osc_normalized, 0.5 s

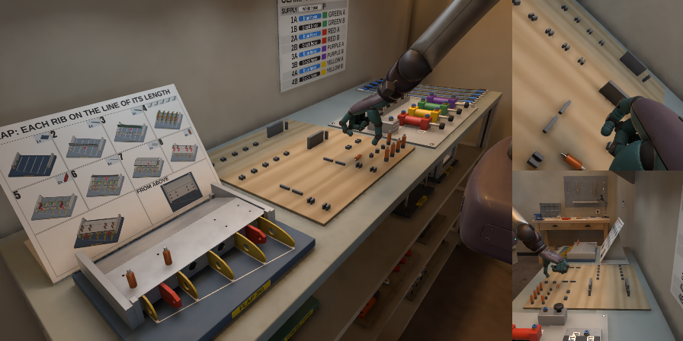R 488 -237 73, 0 0 -100, 99 11 0, 38, tips 15 7 122, 16 76 108, 7 44 75, -10 40 66, -21 39 60. Base. Camera 76 590 444, 63 -62 -46, -72 -69 -7

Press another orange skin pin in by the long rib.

[0.005, -0.022, -0.260, 0.000, 0.000, 0.000, 0.77, 0.012, 0.120, -0.065, 0.006, -0.064, 0.003, 0.000, 0.000, 0.000, 0.000, 0.000, 0.000, 0.000, 0.000, 0.000, 0.000, 0.000, 0.000]
